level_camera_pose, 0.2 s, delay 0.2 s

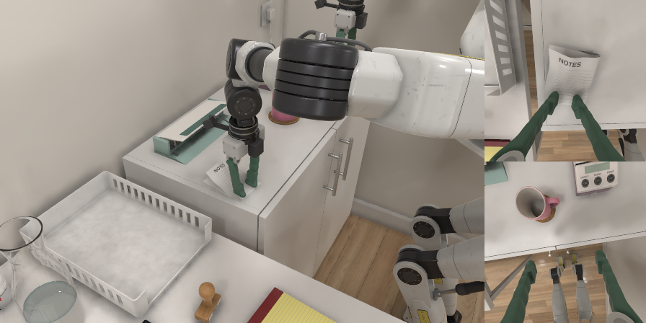R 286 486 1117, 0 100 0, 52 0 85, 124. L 9 652 777, 3 100 4, 64 -5 76, 29. Camera 1469, 0 60 80, 100 0 0
R572621529500600500552500585124 L502663444503600504564495576029

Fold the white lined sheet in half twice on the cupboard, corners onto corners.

R571622529500600500552500585124 L502665444500600500564500576029
